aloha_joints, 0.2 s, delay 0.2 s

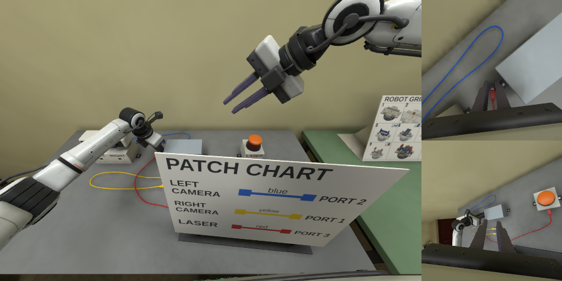R joints 123 50 -108 110 -68 51 85, 507 -92 335, 36 53 -77, -35 -69 -64, 26. L joints 55 28 -55 71 -128 79 -4, 616 211 20, 25 -8 -96, -58 -81 -8, 18. Torso joints 386. Base. Head -4 46. Camera 150 -6 556, 70 -5 -72, -7 -100 0
[0.959, 0.496, -0.953, 1.236, -2.231, 1.380, -0.074, 0.14, 2.143, 0.878, -1.877, 1.912, -1.195, 0.896, 1.484, 0.20, 0.386, 0.000, 0.000, 0.000, -0.067, 0.800]

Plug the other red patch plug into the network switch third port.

[0.959, 0.496, -0.953, 1.235, -2.232, 1.379, -0.074, 0.00, 2.143, 0.878, -1.876, 1.912, -1.195, 0.896, 1.484, 0.20, 0.386, 0.000, 0.000, 0.000, -0.065, 0.797]
